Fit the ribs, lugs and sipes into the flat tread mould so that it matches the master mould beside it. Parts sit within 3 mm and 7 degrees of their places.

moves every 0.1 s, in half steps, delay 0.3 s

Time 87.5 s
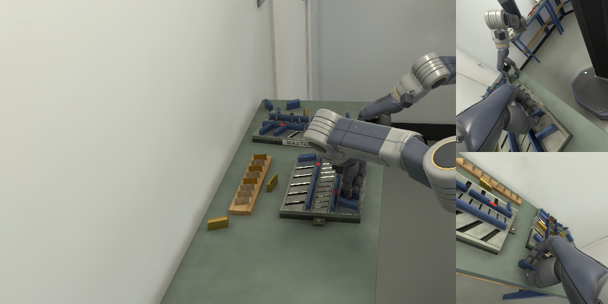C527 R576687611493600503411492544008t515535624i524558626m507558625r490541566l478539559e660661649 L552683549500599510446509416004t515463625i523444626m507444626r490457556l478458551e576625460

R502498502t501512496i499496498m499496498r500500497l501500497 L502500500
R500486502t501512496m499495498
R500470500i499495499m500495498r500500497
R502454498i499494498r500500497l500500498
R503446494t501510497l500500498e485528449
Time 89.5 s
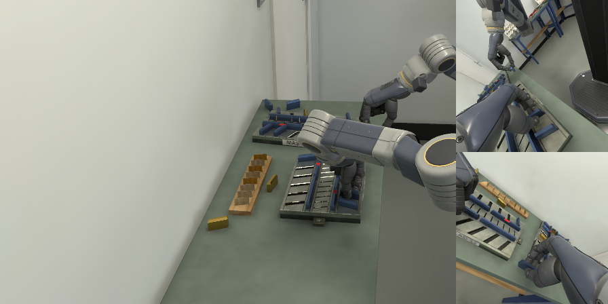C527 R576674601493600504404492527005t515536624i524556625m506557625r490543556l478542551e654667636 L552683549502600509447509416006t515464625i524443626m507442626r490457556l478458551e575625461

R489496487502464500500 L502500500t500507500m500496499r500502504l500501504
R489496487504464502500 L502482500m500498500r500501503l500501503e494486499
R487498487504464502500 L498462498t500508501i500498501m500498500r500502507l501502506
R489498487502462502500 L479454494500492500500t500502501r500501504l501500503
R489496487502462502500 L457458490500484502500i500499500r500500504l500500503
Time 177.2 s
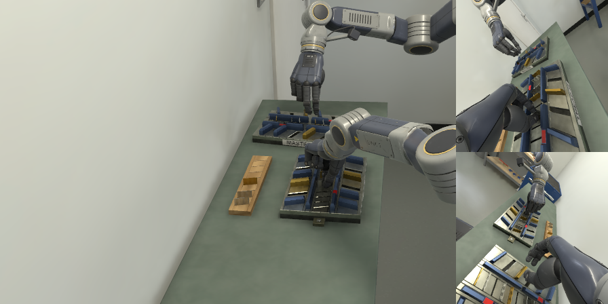C527 R542667628500600500467500406015t515531625i524562625m506562625r490540566l478539560e620636667 L540683561484598511514514402000t515458624i517446625m506455562r489457555l478458551e576620458

hold
hold
L502502500t501495498i500506498
Lt500501500i500501500
Lt500502500i500499500
Lt500503500i500498500
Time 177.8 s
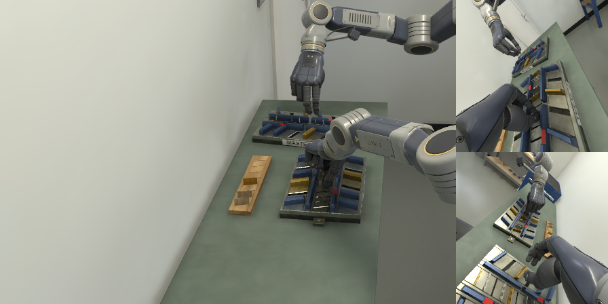C527 R542667628500600500467500406015t515531625i524562625m506562625r490540566l478539560e620636667 L540683561484598511514514402000t515458624i517446625m506455562r489457555l478458551e576620458

Lt500504500i500497499
hold
Lt500505501
Lt501505501i500500501
L502488498t501505501
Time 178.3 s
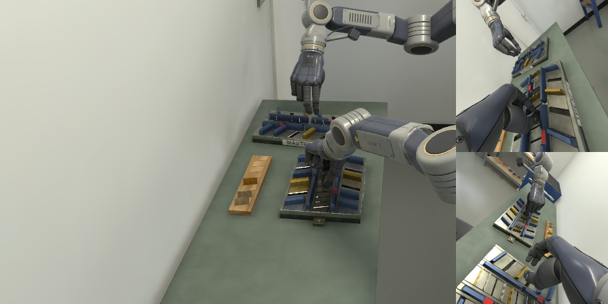C527 R542667629500600500467500406015t515531625i524562625m506562625r490540566l478539560e620636667 L540683561484598511514514402000t515460623i517442625m506455562r489457555l478458551e576620458

L502466498t501505501i500501500
L484454500500502500500t500503501m500501503r500502502l500501502
L456458498498504500500i499499500m500501504r500501504l501502503
L428472499498504498500m500501508r500502507l501502506
L407492499498506498500m500500505l501501503
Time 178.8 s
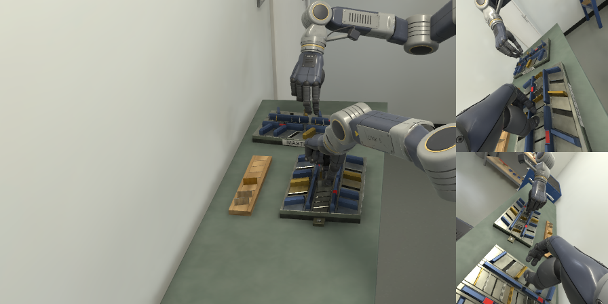C527 R542667628500600500467500406015t515531625i524562625m506562625r490540566l478539560e620636667 L539678561484598511514513402001t515465624i517442625m506455563r490457556l478458551e575617458

L397504496496506500500m500500503r500500503e464510546
L393506497496506500500m500500502r500500502l500500502e461508554
L397504496496506502500m500500502r500500502e462510560
L407506497496506502500m500500502r500500502e464512564
L425506498498504500500m500500502r500500502l501500502e470504557
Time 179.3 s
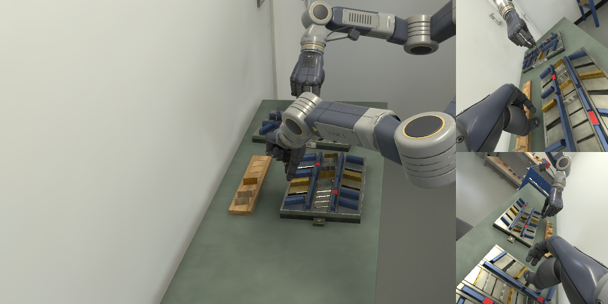C527 R542667628500600500467500406015t515531625i524562625m506562625r490540566l478539560e620636667 L513675560486599509509510401002t515466625i516441626m506456570r490459563l478460556e566617468

L447504497498504500500m500500502
L470500497m500500502r500501501
hold
L500498498
hold
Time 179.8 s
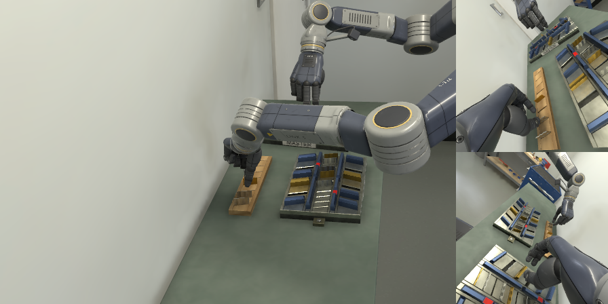C527 R542667629500600500467500406015t515531625i524562625m506562625r490540566l478539560e620636667 L495677560487599507504508400002t515466625i516441626m506456573r490459566l479461559e559618481

hold
L500516500
L500534498
L502538498
L502530498
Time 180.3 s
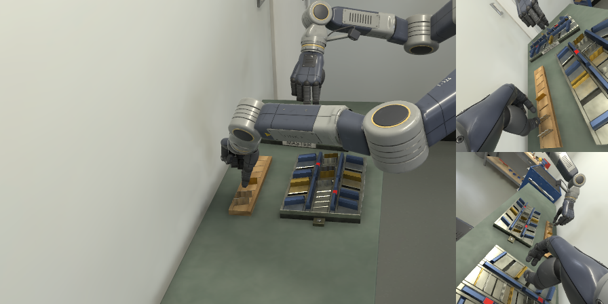C527 R542667629500600500467500406015t515531625i524562625m506562625r490540566l478539560e620636667 L495678560486599507504508400002t515466625i516441626m506456574r490460566l479461559e559619481

L504518500
L504504500
hold
Lt500495500i501505500
Lt500494500i501506500
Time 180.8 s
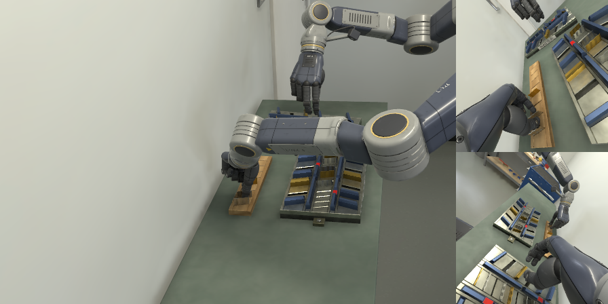C527 R542667629500600500467500406015t515531625i524562625m506562625r490540566l478539560e620636667 L495685559486599507504508400002t515466625i516441626m506456574r490460566l479461559e560623483

Lt500494500i501506500
Lt499494500i500505500
Lt500496498i500505498
Lt501493497i502509496m500500498r500500498l500500498
Lt502488495i502511495m500500497r500500497
Li501509496m500500497l501500497
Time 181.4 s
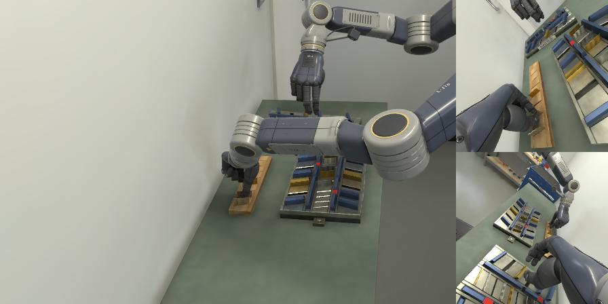C527 R542667629500600500467500406015t515531625i524562625m506562625r490540566l478539560e620636667 L495685559486599507504508400000t515460625i516446626m506456574r490460566l479461559e560623483

L502496498t501486495i501508496m500500497r500500497
L502482498t501487496i501507497m500500497r500500497l501499498
L504466498i501507497m500500497l500500498e495478492
L514450499i501507497m500500497r500500497l500500498
L526444497
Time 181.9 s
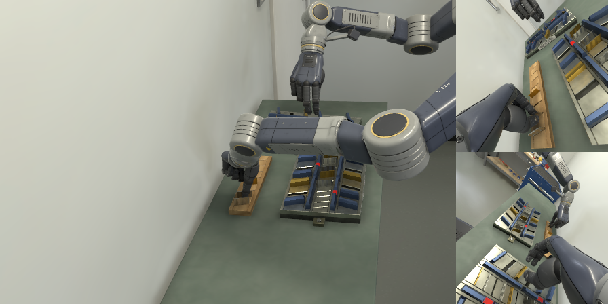C527 R542667629500600500467500406015t515531625i524562625m506562625r490540566l478539560e620636667 L495685560486599507504508400000t515462625i517450625m506456570r490460562l479460556e560623482

L552462497t502487495m500500497r500499497l500499498
L572486495e523490451
L566498495
L546498495m500499498r500499498l500499498
L524500498
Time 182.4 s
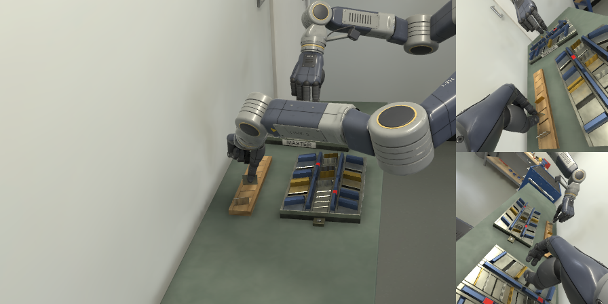C527 R542667629500600500467500406015t515531625i524562625m506562625r490540566l478539560e620636667 L503674559486599507504508400000t515462625i517450625m506456565r490460558l478460553e562617473

hold
Li501506497r500498499
hold
L506498499
L520496500500498504500
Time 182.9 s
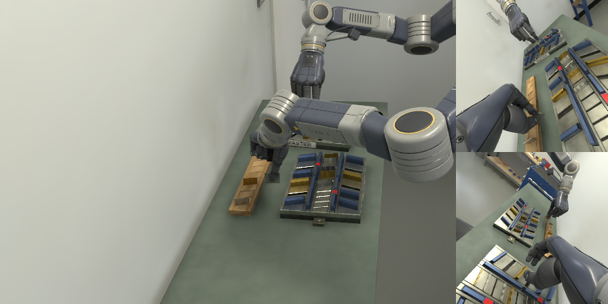C527 R542667629500600500467500406015t515531625i524562625m506562625r490540566l478539560e620636667 L510674558486599507505508400000t515462625i517450625m506455563r490458556l478458551e565617469

L540496498499496508500
L564496495497492512500e520476464
L584494495497490514500e524464457
L594492496497490514500e524468461
L592496497497490514500
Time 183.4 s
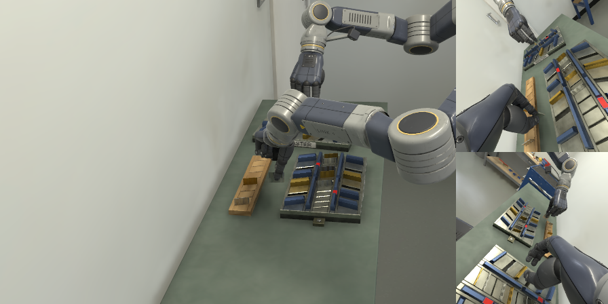C527 R542667629500600500467500406015t515531625i524562625m506562625r490540566l478539560e620636667 L516674558482598506507507400000t515462624i517450625m506455563r490457556l478458551e568614464

L574510498497492512500
L552522499499494508500
L528528499498496504500
L510526499
L502516500
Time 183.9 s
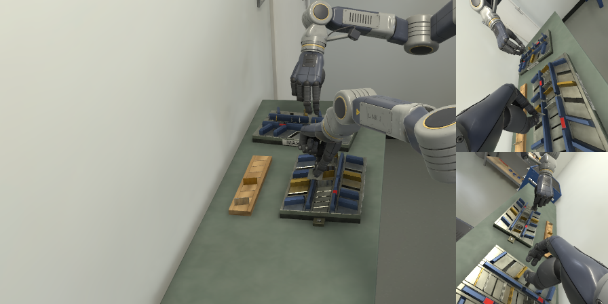C527 R542667628500600500467500406015t515531625i524562625m506562625r490540566l478539560e620636667 L538674557469595502514506401000t515462624i517450625m506455563r490457556l478458551e575615456

L502504500
hold
Lt503486495i501505497
hold
L504504498502496502500
